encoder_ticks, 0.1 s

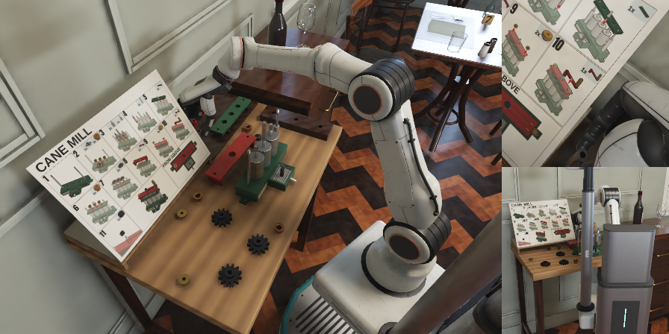R joints -6 26 80 18 59 -64, 719 189 88, -9 11 -99, 76 65 0, 2, tips 21 48 176, 23 81 178, 9 62 98, -14 57 88, -30 56 79. Torso joints 379. Camera -29 578 792, 53 -43 -73, -63 -78 0
1983,2345,2957,2254,2724,1316,2,21,48,176,23,81,178,9,62,98,-14,57,88,-30,56,79,379

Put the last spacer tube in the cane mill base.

1984,2344,2951,2249,2730,1318,0,22,58,174,25,71,175,9,62,94,-14,58,84,-30,57,76,379
